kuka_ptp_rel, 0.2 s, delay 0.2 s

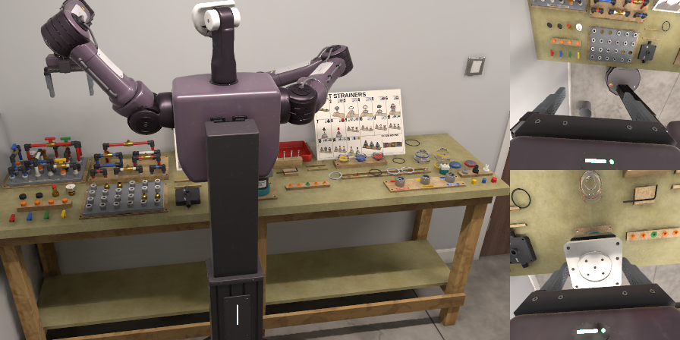R joints 105 41 -118 117 -69 2 -17, 409 -163 177, 0 0 -100, 0 -100 0, 95. L joints 17 146 -11 107 -84 55 96, 314 466 496, 0 0 -100, 0 -100 0, 110. Torso joints 859. Base. Camera -1292 133 1064, 86 -14 -49, -16 -99 0

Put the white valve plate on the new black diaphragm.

R: PTP_REL {A1 -0.64, A2 -0.20, A3 -0.24, A4 -0.33, A5 0.44, A6 -0.58, A7 -0.14}
R: GRIP(85.7)
